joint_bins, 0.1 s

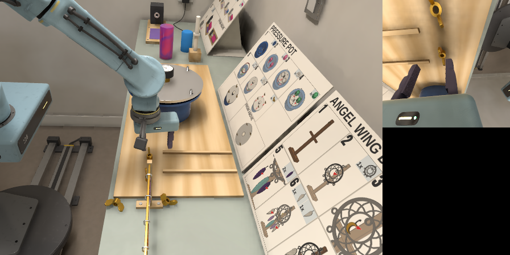R joints 47 44 41 105 -53 54 -100, 536 -171 55, 0 0 -100, -99 -15 0, 55. Torso joints 447. Base. Camera 565 -737 549, 11 79 -60, 99 -8 8

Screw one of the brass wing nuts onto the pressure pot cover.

128 129 128 128 128 128 128 99 128 128 128 128
